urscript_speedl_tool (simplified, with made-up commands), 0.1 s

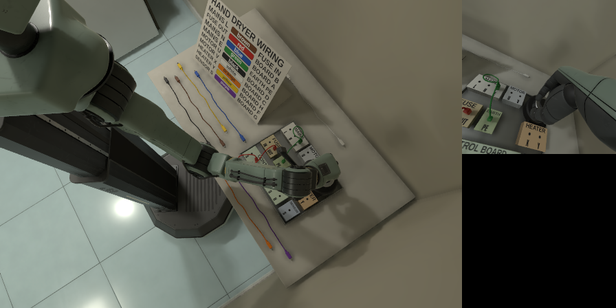R 194 1015 234, -8 99 8, 92 4 39, 9, tips 19 36 149, 21 76 150, 8 53 89, -14 49 80. Base. Camera 2045, -8 96 28, 100 8 0

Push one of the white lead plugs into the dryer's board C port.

speedl(in_tool([0.036, 0.226, 0.041, -0.12, -0.95, 0.15]), a=5)
rq_move(233)
set_thumb([0.000, 0.000, 0.000])
set_index([0.000, 0.000, 0.000])
set_middle([0.000, 0.000, 0.000])
set_ring([0.000, 0.000, 0.000])
set_base([0.000, 0.000, 0.00])
